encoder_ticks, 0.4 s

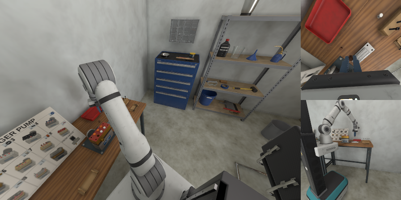R joints 10 34 92 0 54 12, 625 -99 925, -1 1 -100, -38 -92 0, 12. Torso joints 455. Base. Head -51 40. Camera -23 84 1496, 48 -59 -64, -77 -63 0
2162,2433,3099,2051,2664,2188,12,455,0,0,2048,1470,2505

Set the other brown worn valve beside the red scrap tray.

2193,2594,2930,2049,2667,2158,0,455,0,0,2048,1470,2505
